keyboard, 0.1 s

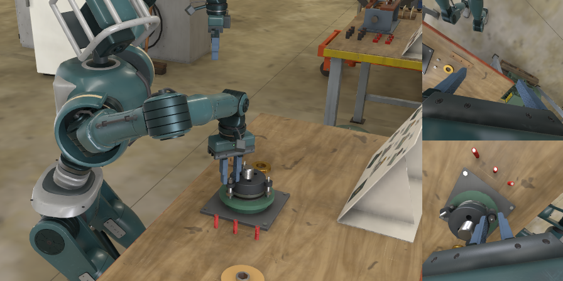R 63 719 1257, 0 100 0, -91 0 -42, 24. L 24 528 1747, 0 100 0, 4 0 100, 110. Base. Camera 822, 1 44 90, 100 -2 0

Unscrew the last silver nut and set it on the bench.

R> d1 w1 q1 x24
